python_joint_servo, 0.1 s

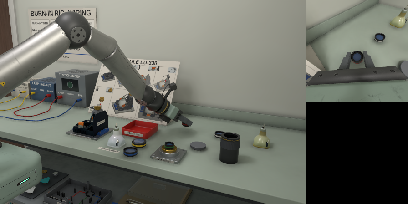R joints -50 50 18 87 -130 22 -53, 439 658 47, 53 64 -56, 77 -64 0, 36. Torso joints 484. Base. Camera 775 -348 405, -42 87 -26, 90 44 2
arm.servo_j([-0.868, 0.877, 0.307, 1.526, -2.272, 0.381, -0.926])
arm.gripper.move(0.036)
torso.move(0.484)
base.move(0.000, 0.000, 0.000)

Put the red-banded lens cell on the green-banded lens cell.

arm.servo_j([-0.738, 0.800, 0.393, 1.691, -2.431, 0.422, -0.822])
arm.gripper.move(0.025)
